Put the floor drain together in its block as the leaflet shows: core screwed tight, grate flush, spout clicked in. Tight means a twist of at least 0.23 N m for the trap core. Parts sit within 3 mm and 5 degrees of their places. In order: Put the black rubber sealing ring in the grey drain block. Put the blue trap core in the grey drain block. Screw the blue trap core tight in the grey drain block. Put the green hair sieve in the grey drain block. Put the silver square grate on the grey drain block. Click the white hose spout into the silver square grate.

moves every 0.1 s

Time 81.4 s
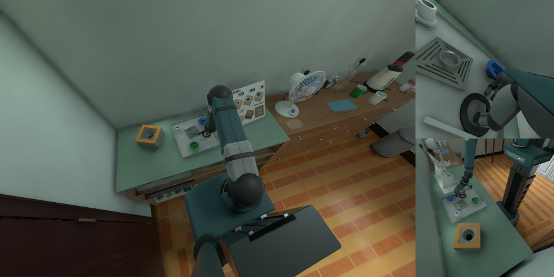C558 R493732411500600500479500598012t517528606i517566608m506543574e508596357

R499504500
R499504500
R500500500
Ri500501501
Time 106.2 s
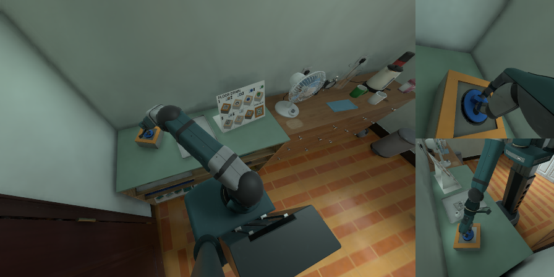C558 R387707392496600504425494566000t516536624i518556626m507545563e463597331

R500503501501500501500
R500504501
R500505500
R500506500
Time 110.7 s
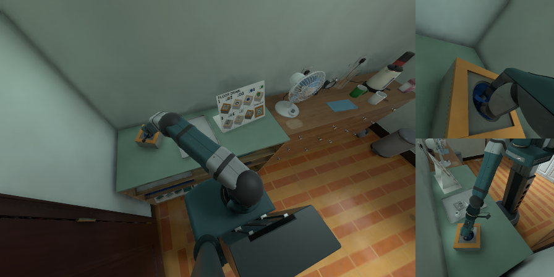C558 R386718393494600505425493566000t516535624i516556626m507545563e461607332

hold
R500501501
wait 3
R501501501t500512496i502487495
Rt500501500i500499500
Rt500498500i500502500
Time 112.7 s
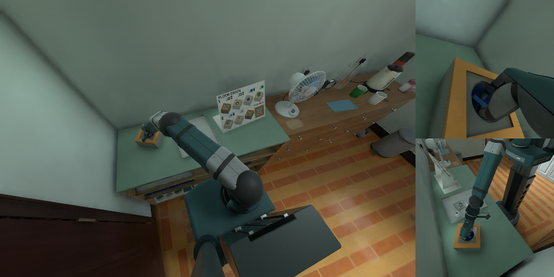C558 R387718393495600505425493566008t516530623i515563625m506543574e462607332

R502486498t497487502i499505501
R501481497
R500481498t499492501i500501500
R499485499t500497500i500498499
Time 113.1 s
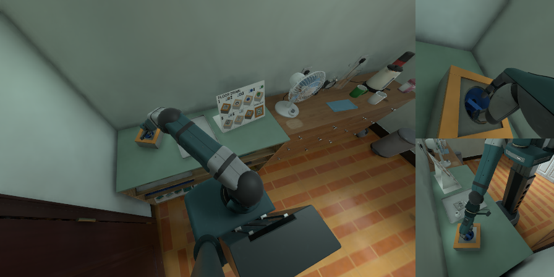C558 R387710393495600505425493566022t513518625i515567626m506543575e462601331

R500491500t501502500
Rt502509500
R500499500t502510499
hold
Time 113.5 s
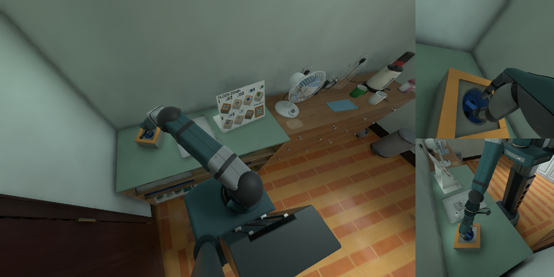C558 R387708393495600505425493566013t515526625i515565625m506543575e463599331

hold
R498497501502500502500t500489500i500513500
R495494503504500504500t500476500i499525500
R493493505506500506500t500466500i499534500
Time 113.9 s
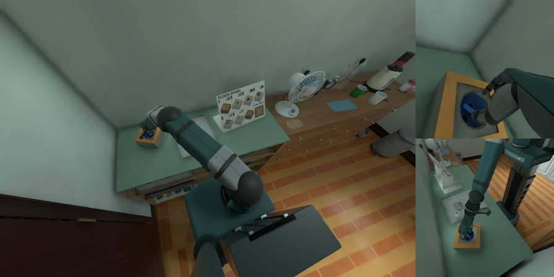C558 R386707393492599507425489566026t515518625i515576626m506543575e463598331

R491493506507500508500t501472499i501527499
R491493506508500509500t500481498i501517497
R491494506508500509500t500491498
R491497506508500509500
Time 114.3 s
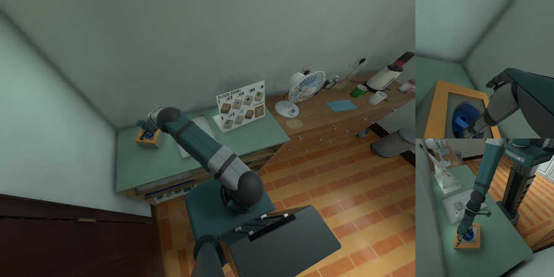C558 R381704397478596519428471563069t515489623i515602625m506543575e462599331

R492501505507500508500
R496509502505500505500
R499516498
R501517497501500501500
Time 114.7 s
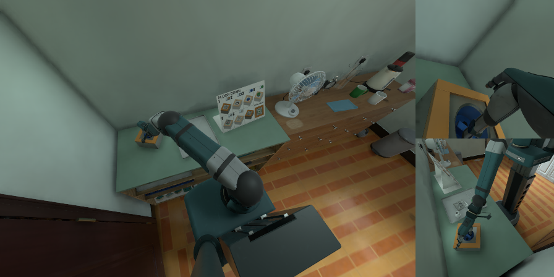C558 R379708397472593524430463561069t515488623i515601625m506543575e462604331

R501514497
R497510496500499500500
R493507495
R489504497500499500500
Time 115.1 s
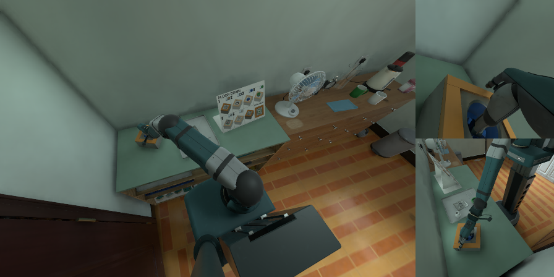C558 R377712396472593524429463560069t515488623i515601625m506543575e461609331

R487501499500499500500
R488501502500499500500
R488500506
R490501509t501504502
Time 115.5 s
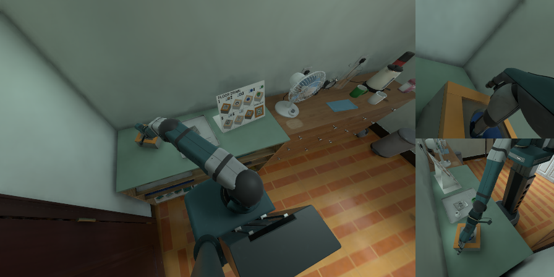C558 R373713397472593523428463559073t514484622i515601625m506543575e460613330

R493500511500501501500t502505502
R498501513t501506502
R501500515501502501500t500507502
R505500514t499506502
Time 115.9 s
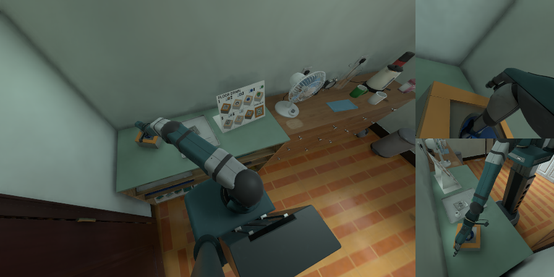C558 R372713403471593524430462561070t518488623i515601625m506543575e461619331

R508500512500502500500
R511501509500502500500t496504501
R513501507
R515501503501501500500t493500500
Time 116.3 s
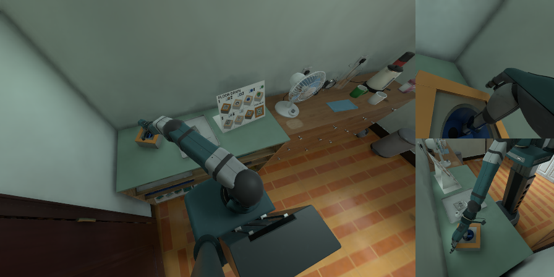C558 R376713407472593525432462563063t519494625i515601625m506543575e462618333

R515500500500501500500t492497499
R514500495t493495498
R512500492500500499500t494493498
R510500489t497491497
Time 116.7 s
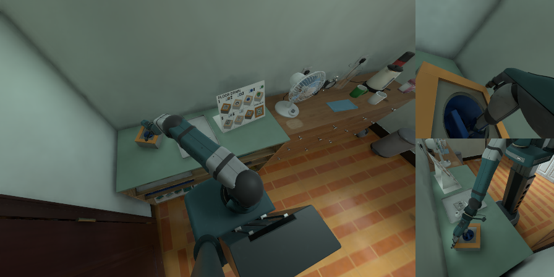C558 R382713405472593526432462563064t511493624i515601625m506543575e463613334

R507499487500499500500t499491497
R502499486500499500500t502492497
R497500487500498500500t503493498
R493501489500498500500t505494498
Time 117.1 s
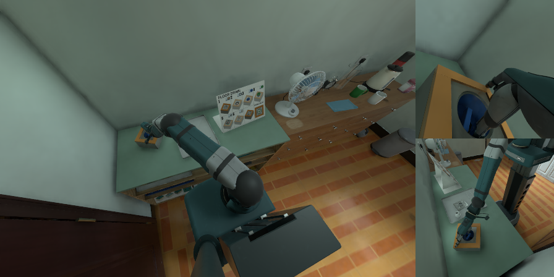C558 R382713399472592526431462561070t509487622i515601625m506543575e462609332

R492502489501498501500t506495499
R492502490501498502500t507497499
R493503492501499502500t507499500
R493502495501499502500t508500500
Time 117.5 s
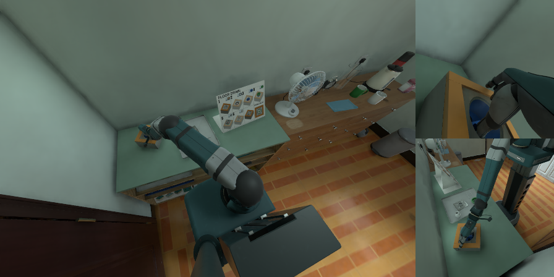C558 R378714396469591527430459559072t511485621i515601625m506543575e461610331

R494501497501499502500t509501501
R494501499t507502501
R495501502t507503501
R496502503t511504502
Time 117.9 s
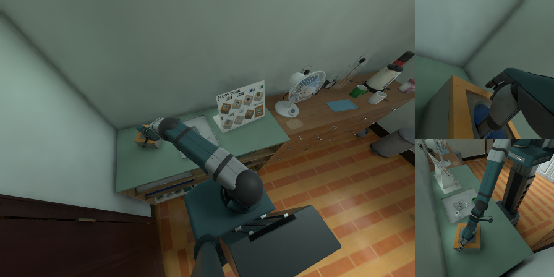C558 R375714395468591527430459558074t510483620i515601625m506543575e459612330

Rt510507503
R498501503t510509503
Rt511510504
Rt512511504
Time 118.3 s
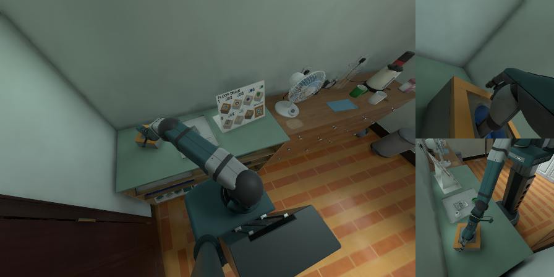C558 R375714394469591526429459558073t507484621i515601625m506543575e459612330

R500501504501501502500t511511504
R500501504
Rt513511503
Rt514510503
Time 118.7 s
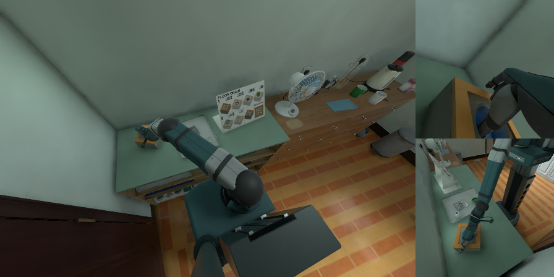C558 R374714393468591526429459557072t505486621i515601625m506543575e459612329

Rt514509503
Rt512507502
Rt512506502
R506499507501502501500t513506502
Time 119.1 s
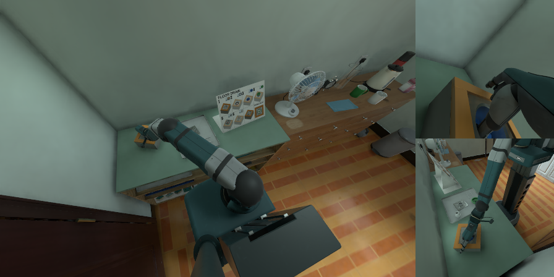C558 R374714393469592525429460557072t505486621i515601625m506543575e459612329

R510496507500502500500t513506502
R512490508499502499500t513506502
R513482507499502499500
R512476506498502498500t509505501
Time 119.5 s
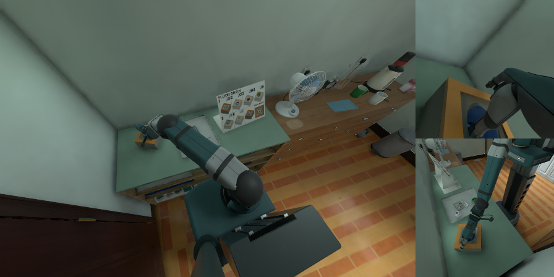C558 R377709394471593524428463559067t517491623i515601625m506543575e460607330

R512479505496502496500t504501501
R511485505494502493500t498498501
R512491503492502491500
R512495500491501490500t497497500
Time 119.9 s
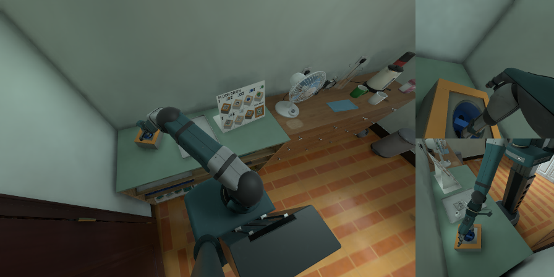C558 R382704395482597516427476563068t516489623i515602625m506543575e462598330

R510497499492501490500
R508498499493500492500
R505499499495500495500
R503499499497500497500
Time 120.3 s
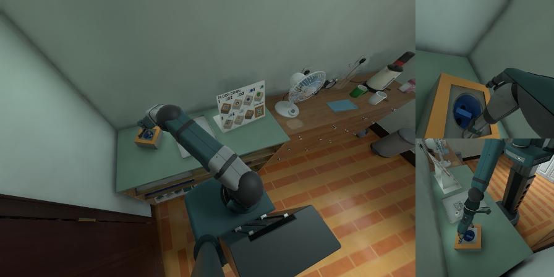C558 R385704394492599507425489565070t515488623i515602625m506543575e463596331

R501500500
hold
hold
hold
R498499501502500502500
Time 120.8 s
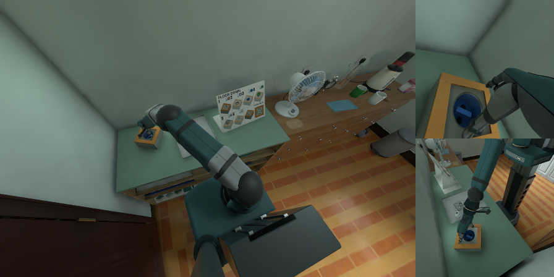C558 R385704394493599507425490565070t515488623i515602625m506543575e463596331

R495498502504500505500
R492498503506500508500
R490499503508499509500
R490501503509499510500
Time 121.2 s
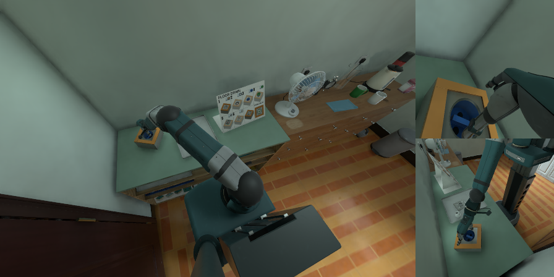C558 R382703395483597515426477564070t515488623i515602625m506543575e462597330

R490503503509499510500
R493509502507500508500
R495514500504500505500
R498516498502500503500
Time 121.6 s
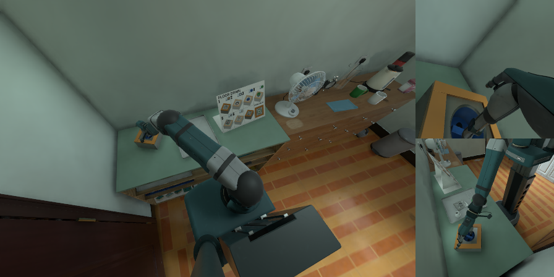C558 R378706397472593524429463560070t515488623i515602625m506543575e461603331

R501515497
R502514497
R501513497
R499509496501499501500
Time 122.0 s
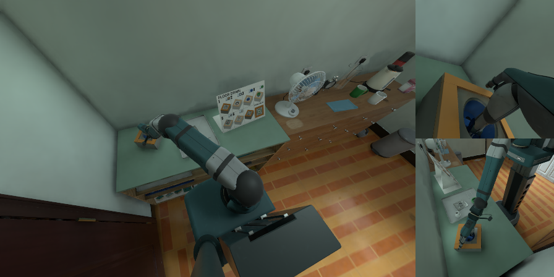C558 R378712395471593525430462560070t515488623i515602625m506543575e461608331

R496505495502499502500
R496503495502499502500
R496502497502499502500
R496501499
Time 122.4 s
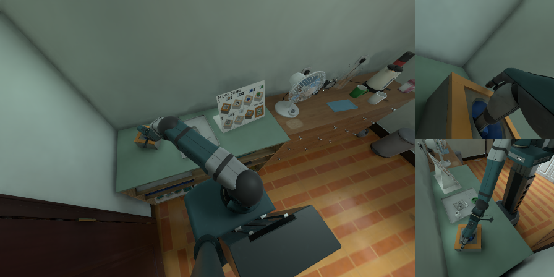C558 R377714394468591527430458558070t514487623i515602625m506543575e460610330

R496501500
R496502501
R496502502t503502501
R497501503
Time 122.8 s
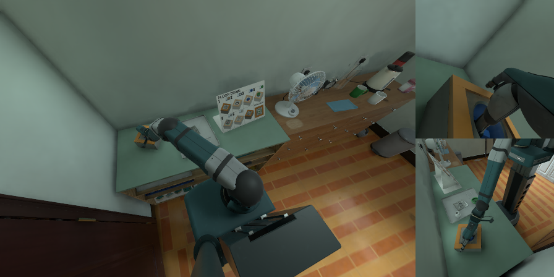C558 R375714394468591527429458557072t512485622i515602625m506543575e459612330

R497501503t505505502
hold
Rt506508503
Rt507510504
Rt507511504
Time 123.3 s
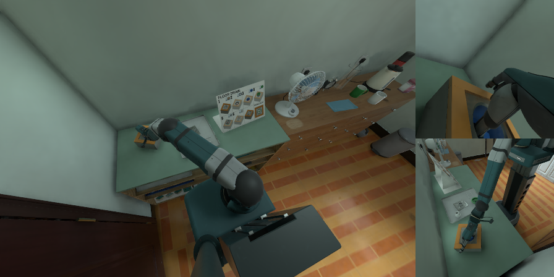C558 R374714394468591526429459557075t512483621i515602625m506543575e459612329

Rt508512504
Rt508512504
Rt509513504
R499501503
R498501504501501502500t510514505
Rt510515505
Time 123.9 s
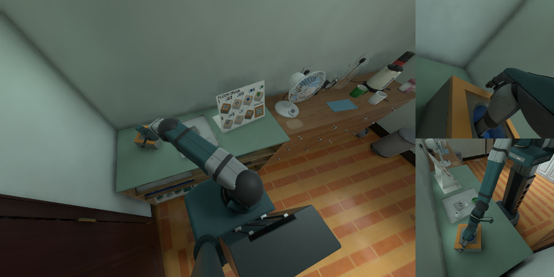C558 R374714394469591526429459557074t512483621i515602625m506543575e459612329

Rt511516505
Rt511517505
Rt512518506
hold
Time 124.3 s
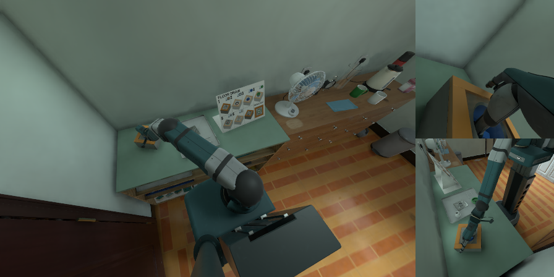C558 R374714394468591526429459557074t513484621i515602625m506543575e459612330

Rt512519505
R498501504t512520506
Rt512520505
Rt512520505
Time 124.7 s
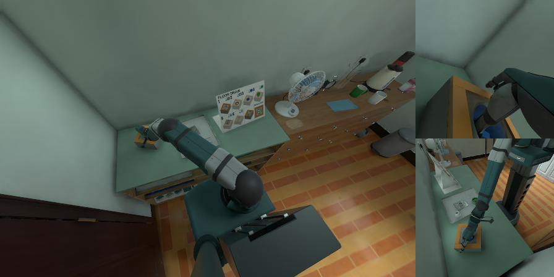C558 R374714394469591526429459557073t514485622i515602625m506543575e459612329

Rt513521505
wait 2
R499501505t514521505
R499501506t514522505
hold
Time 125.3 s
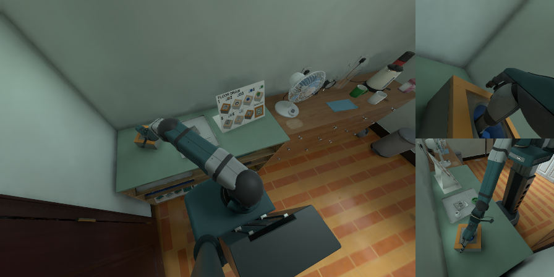C558 R374714394469591526428459557072t514486622i515602625m506543575e459612329

Rt514522505
Rt514523505
hold
hold
